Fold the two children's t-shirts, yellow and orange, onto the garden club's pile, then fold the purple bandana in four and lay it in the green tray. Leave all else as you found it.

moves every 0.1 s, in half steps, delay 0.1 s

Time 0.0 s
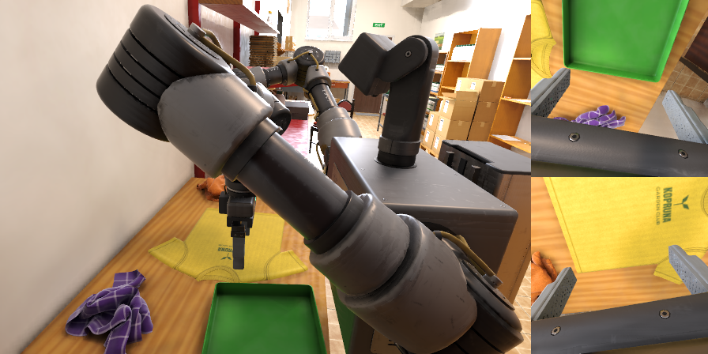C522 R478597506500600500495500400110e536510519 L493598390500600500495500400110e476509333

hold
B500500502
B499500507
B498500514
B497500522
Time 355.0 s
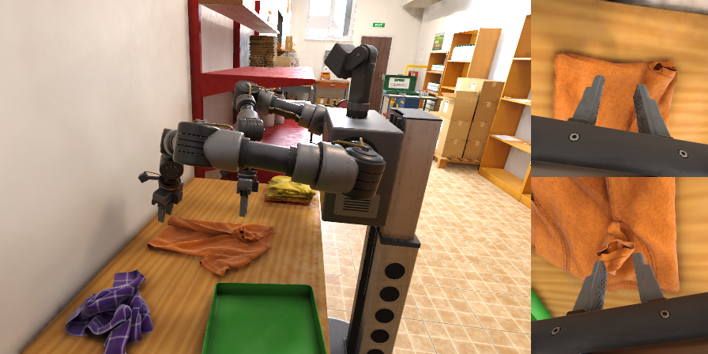C522 R487635499494597476506524597032e486542571 L421637491479596520531487594036e464553426

R435492523504488512500 L533494403493516493500
R424494519502486512500 L542494407491516493500
R416494520502484514500e504498514 L548494410491516493500
R410496521502482516500e503496508 L557494415489516493500
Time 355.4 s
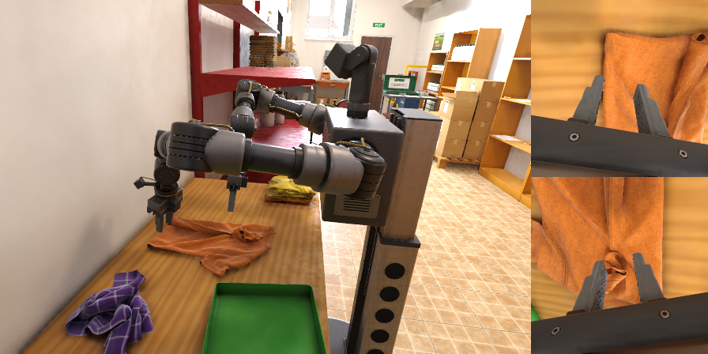C522 R475633504489597477496523597032e487541576 L427635472485597518540490591036e466549408

R406498519502482516507e500500502 L560494421487516492500
R403502516504480518500e497504496 L563498433487518492500
R399504512504478518512e494508489 L565500446489516491500
R400504494505476520500e490510471 L563504463489514493500
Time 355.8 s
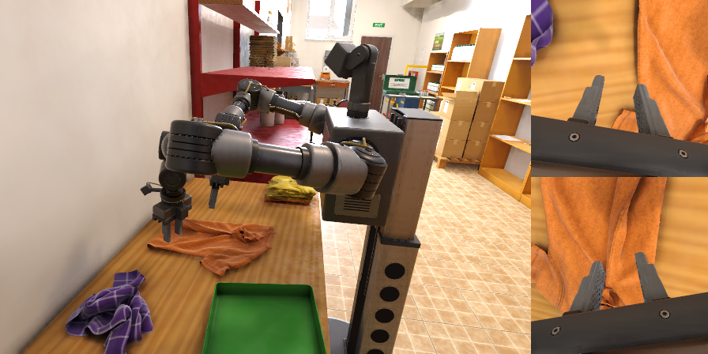C522 R456633508482596477481520596039e488541577 L439634456491599512550494586036e469546396

R402504475505476520500e485514452 L561504473491514493500
R409504458504476518500e483516438 L556506480491512495500
R414504449504476518500e484514428 L552506483493510495500
R419508439504476518500 L550508485493510495500
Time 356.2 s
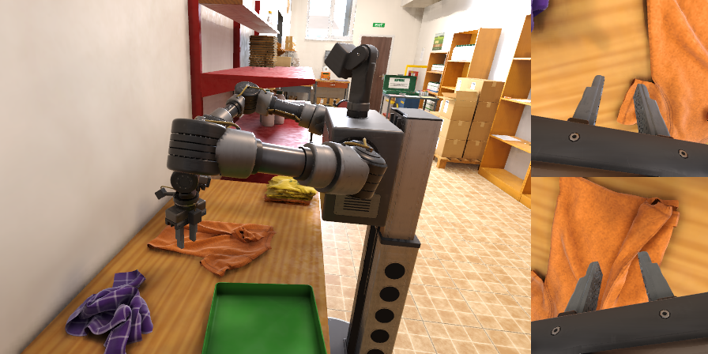C522 R437634505475594476464514592044e485544569 L451635450495600506558498582036e471544392

R424510430504476516500 L549508489493508495500
R432516421506476513500 L550512493493508495500
R444520419506478513500 L544516496495506497500
R459526421504480512500 L538518499497506496500e497504508
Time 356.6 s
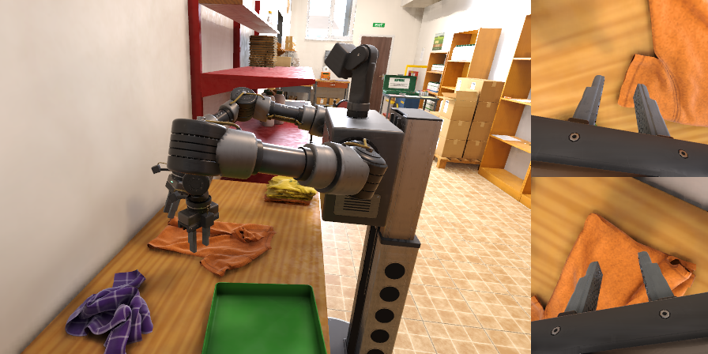C522 R422636492470592475448506585044e483548552 L460637448498600502562500578036e471544391

R468524432503484508500 L531516502498504498500
R480520446503490506500 L521512505
R489514463501494504500 L513508506
R497506480 L506504503
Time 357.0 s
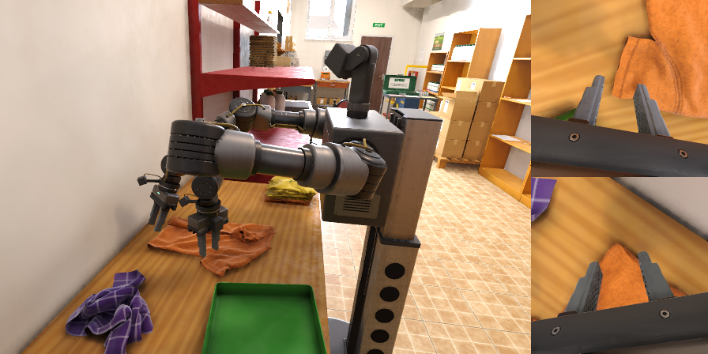C522 R415640479468591474438501579044e483556535 L466640448500600500565500576036e471545393

hold
R500500500500500500500
R500500500 L500500500
hold
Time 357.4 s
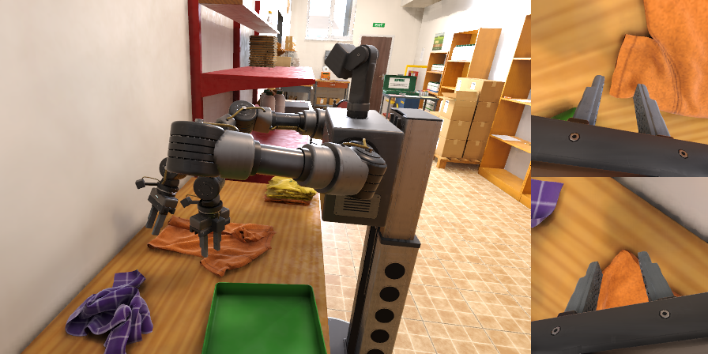C522 R415641476468591473437500578044e483557533 L467641448500600500565500576036e470546393

hold
L506498511504498499500
L512494527508494501492
L521488552514488502500
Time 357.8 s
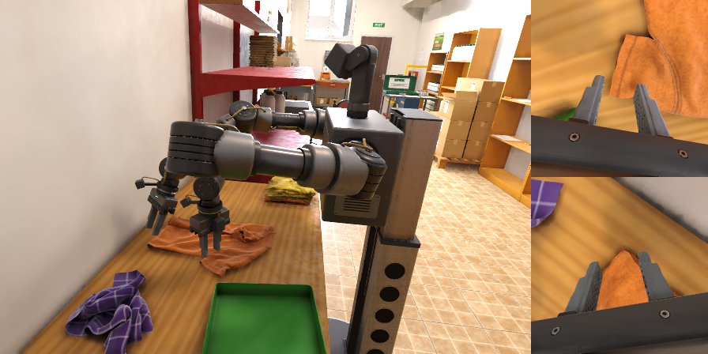C522 R415641476468591474437500578044e483557533 L467641449500600501564499576036e470546393

L528484571518482501489
L534484586522478501500
L537486592524476501494
L540492595526476500500e487512540
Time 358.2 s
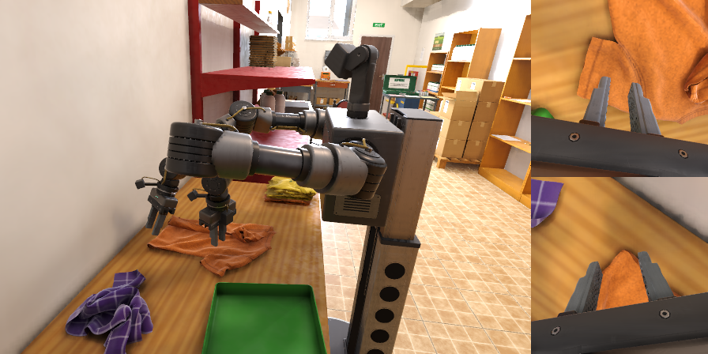C522 R415641476468591474437500578044e483557533 L472638461498599512556491582023e469547396

L540498595526476498495
L539502591526476496500
L541506591526476496496
L543510593526476496500
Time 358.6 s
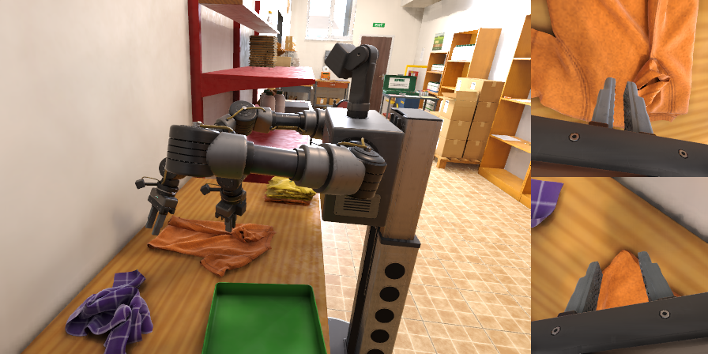C522 R415641476468591474437500578044e483557533 L480637480495596528541476588012e466550405

L544514595523478495500
L537522592519480493500e491538578
L530532587513480494500e494538586
L522540568507484495500
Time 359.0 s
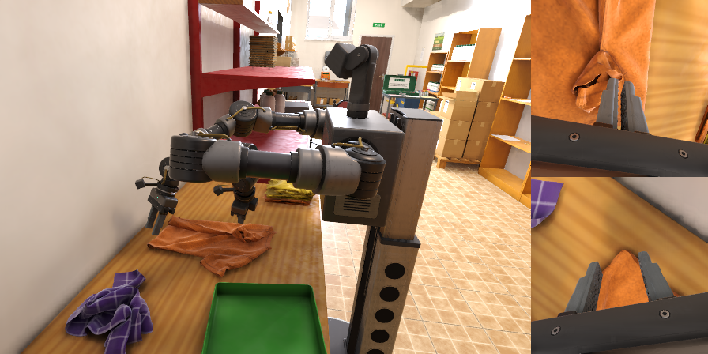C522 R415641476468591474437500578044e483557532 L488640498493591541527462588006e464558418

L514546544503490495500
L506546515
L501544492
L496528470500500500500
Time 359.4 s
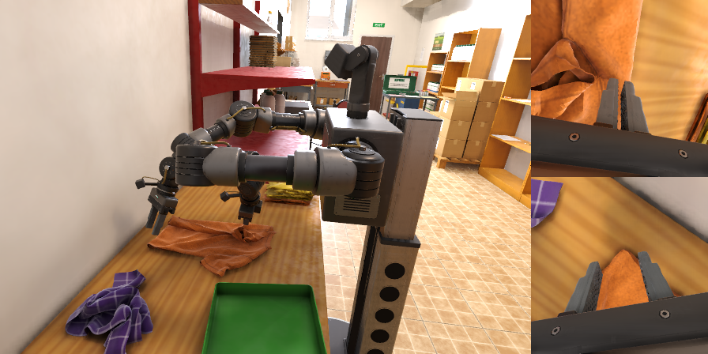C522 R415641476468591473437501578044e483557533 L491648508492590544518458589006e464567428

L492512457
L491502451
L489502449
L489502449
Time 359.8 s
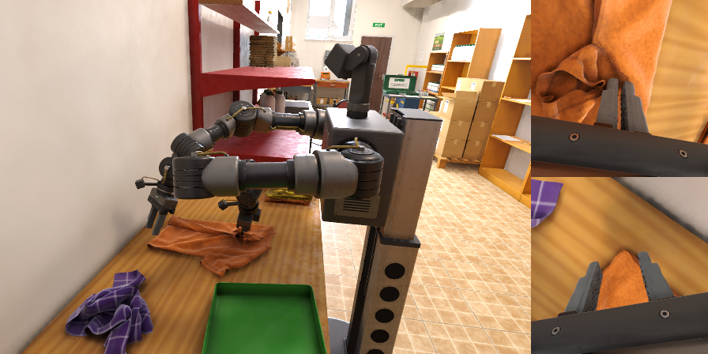C522 R415641476468591473437500578044e483557533 L490652501492590544518458589006e464571420

L491500447498500500500
L491500449496502499500
L489500449494502499500
L487502451492502499500e507484463
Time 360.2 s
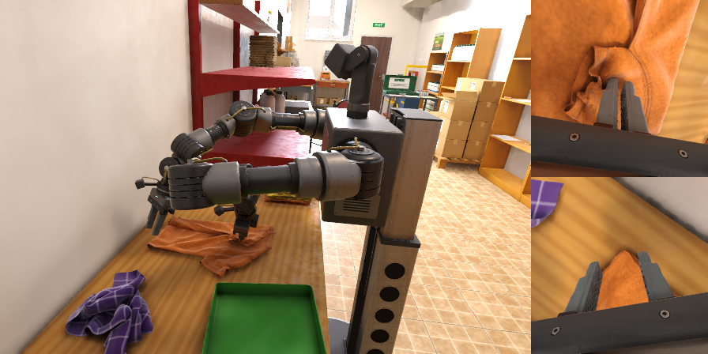C522 R415641476468591474437500578044e483557533 L488652490493590543519459589006e465571409

L489502453490504499500e504478471
L492502461490504497500
L493498467490504497506
L489484465484510498500
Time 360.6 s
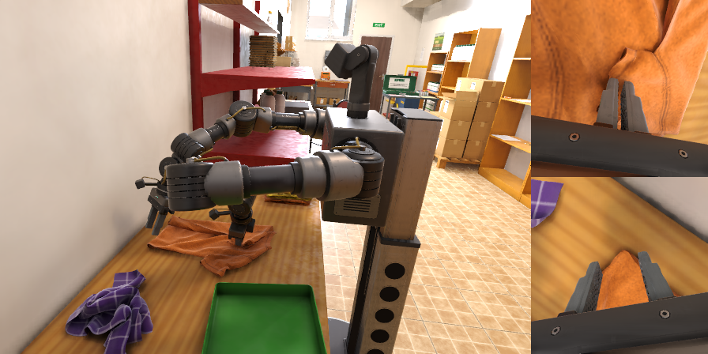C522 R415641476468591474437500578044e483557533 L486653481494592538520464591006e466568402

L486468460479518497511
L482462456475524497500
L479466452475524497506
L473476449478526499500
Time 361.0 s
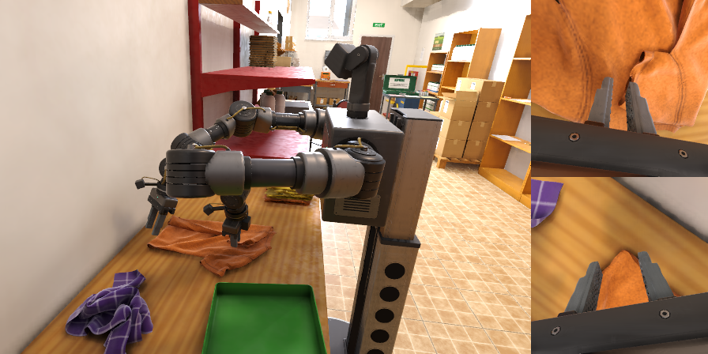C522 R415641476468591474437500578044e483557533 L483648474499596526529475592017e466559401

L468484446480528501506
L466494442480528505500
L463498439481528507507e506472487
L459502435482528504500
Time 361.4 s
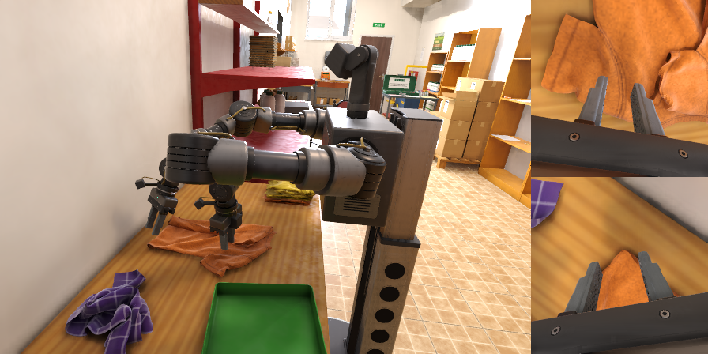C522 R415641476468591474437500578044e483557533 L477645463502599512546488588029e467552399

L455504436484528504500
L460506445488524502500
L470506460492518501500
L485504478496510501500
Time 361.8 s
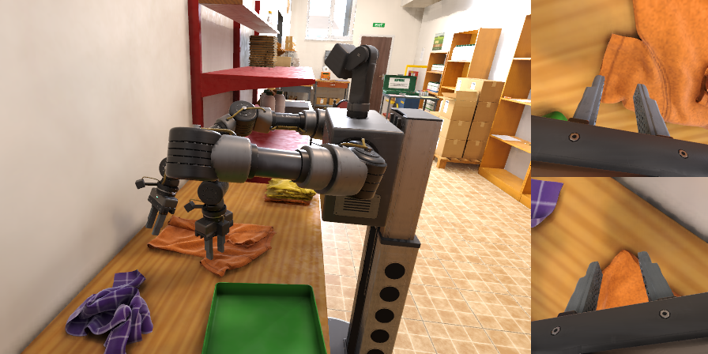C522 R415641476468591474437500578044e483557533 L469645451501600502562498579036e469549395

L495502493
hold
hold
hold
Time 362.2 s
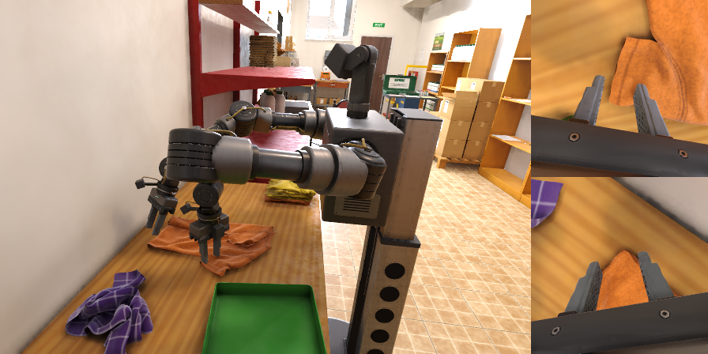C522 R415641476468591474437500578044e483557533 L467646448500600500565500576036e469549394

R500508500 L500504500
R500516500 L500510500
R498530498e497530494 L500516498
R496540499e499546492 L500522498
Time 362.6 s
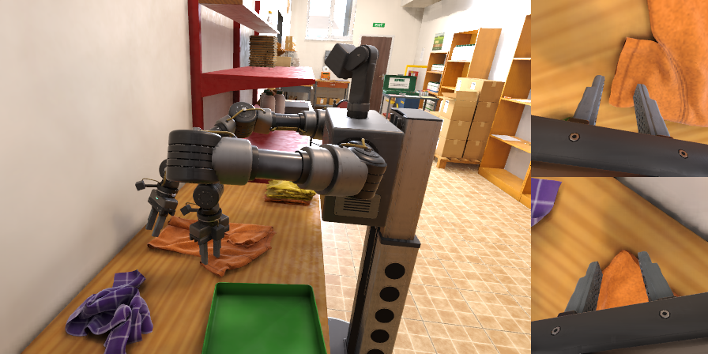C522 R415643476468591474437500578044e483558532 L467647448500600500565500576036e469550394

R494542497 L500522498
R496538499 L502522498
R498526498 L502518498
R500522500 L504520499
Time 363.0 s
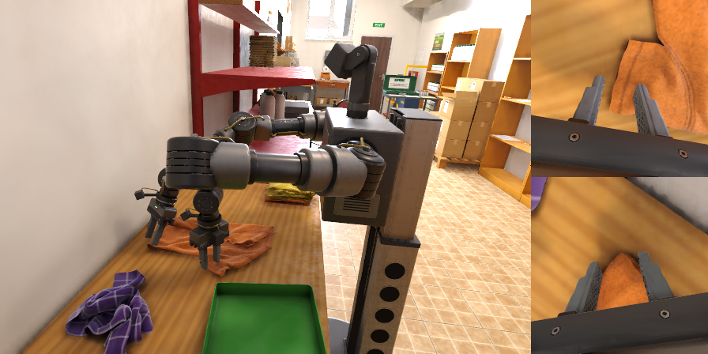C522 R414651476468591473437501578044e484566530 L467651448501600500565500576036e469553394

R500518500 L502520502
R500518500 L500520502
R500514500 L500518500
R500512500 L500514498
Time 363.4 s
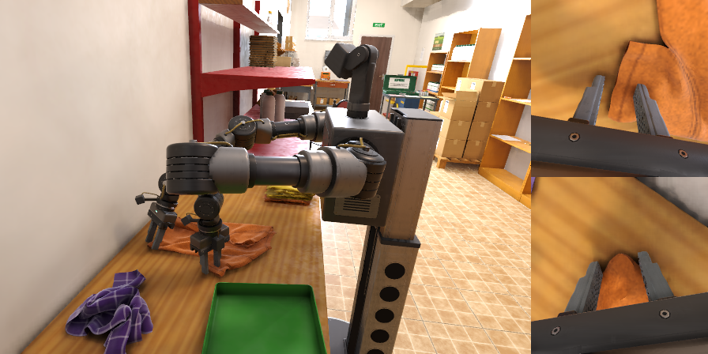C522 R413655476468591474437500578044e484569529 L467655448500600500565500576036e468556395

hold
hold
hold
R500506500500500500490 L502506500498500500495
R500506500500500500490 L504506501498500500490
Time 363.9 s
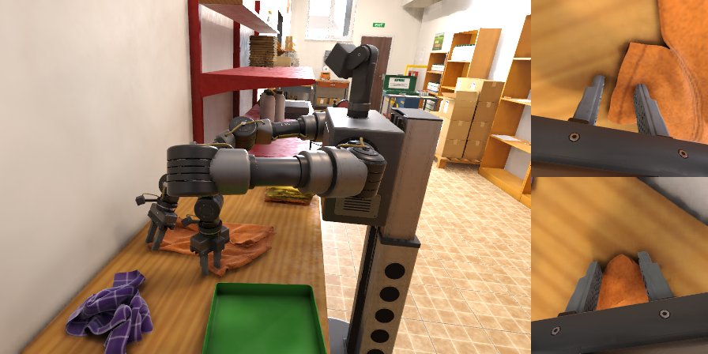C522 R414655476467591473437500578044e484570529 L467656448500600501565499576036e468557394

R500506500500500500490 L505506503
R500506500500500498490 L502506502500500500493
R500506500502500498490 L502506502
R500506500502500498490 L502506502498500500492
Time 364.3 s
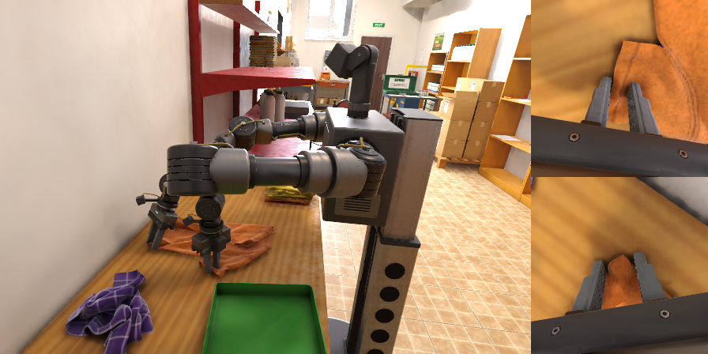C522 R413655476467591473437500578029e484570529 L468656449500600501565499576021e468557395

R502506498500500500490
R500506500500500500490 L500506502498500500496
R500506500500500500496 L502506502
R500506500500500498493 L502506502500500500497
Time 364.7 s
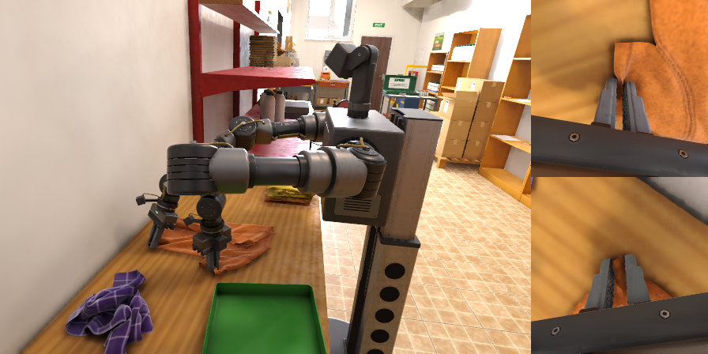C522 R414655476467591474437500578012e484570529 L469656449500600500565500576009e468557396

L503506504
L503506504
L505506505
hold
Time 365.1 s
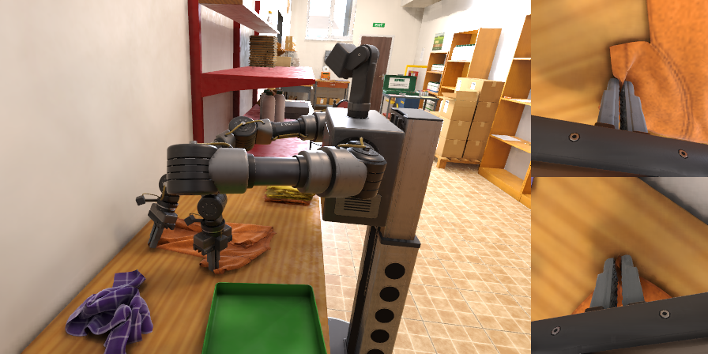C522 R414655476468591473437501578007e484570529 L469656450500600500565500576004e468557396

hold
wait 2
R498502500 L502498502
R498498500 L504486501500498500500
R498490498500502500500 L506470503500494500500
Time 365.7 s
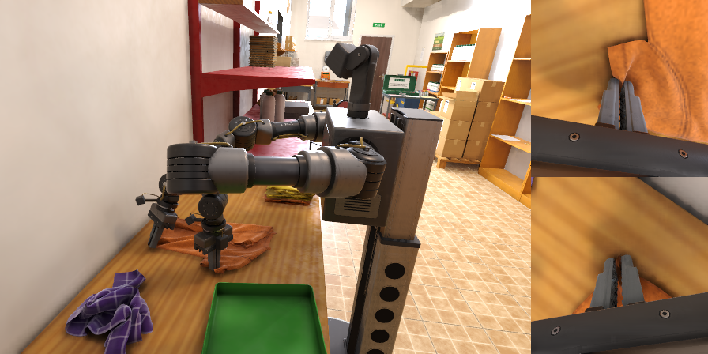C522 R414655476468591473437501578007e484570529 L470656450500600500565500576004e467557397

R500482498500504500500 L509452505500488500500e504458501
R500476500498506498500 L510444511500484500500
R500474502498508498500 L511440519500482500500
R501478506497510496500 L508446527502478498500
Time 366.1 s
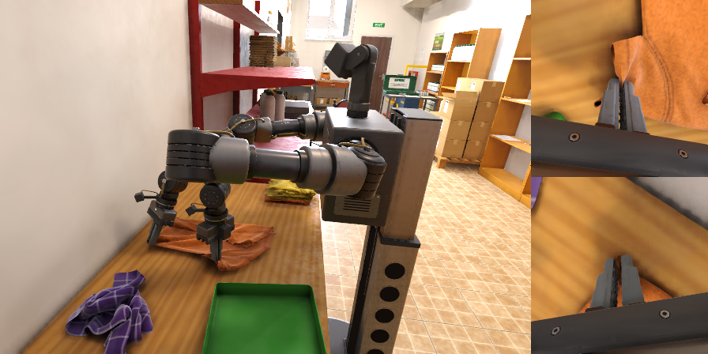C522 R413652476468591474440502580007e484568529 L471646452500600500558500581004e468551397

R501480506497512496500 L507448535504474497500
R501484510497516494500 L508454545506470497500
R502486512497518494500 L509460553506468499500
R502488516497520494500 L512468555508466497500
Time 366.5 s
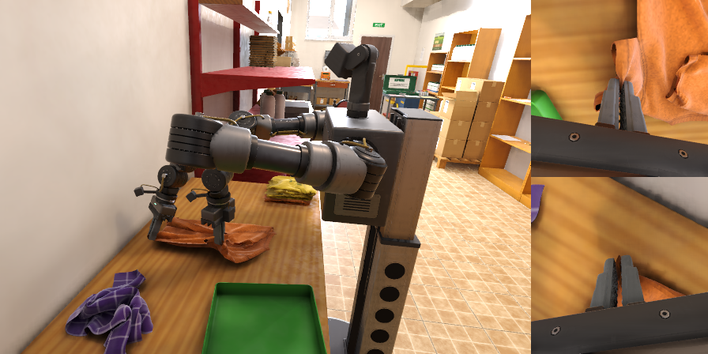C522 R413648477468591475447505585007e484565530 L473637459501600503543497590004e469544400

R502490518497520494500 L512474557508464497500
R502494518497520494500 L510482557509464495500
R502496518497520494500 L508488557509464495500e497496533
R501500520499520494500 L508500559510464497500
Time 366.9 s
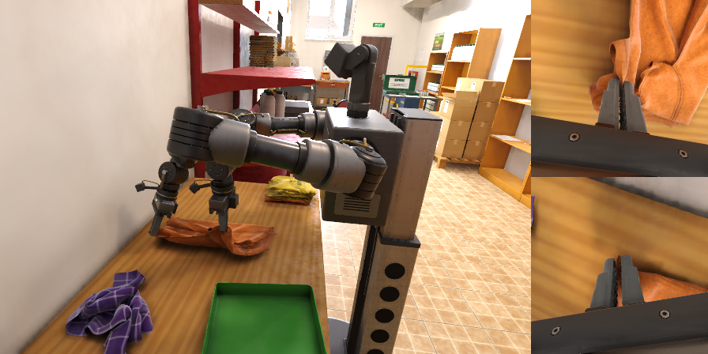C522 R414646480468592477459508591007e483564533 L475632470502600509519491598004e468542407

R501502522499520496500 L510510559510464497500
R503504520497518496500 L513522561510464497500
R503508522497518496500 L510528559510466499500
R503512520497518496500 L508534555510468499500
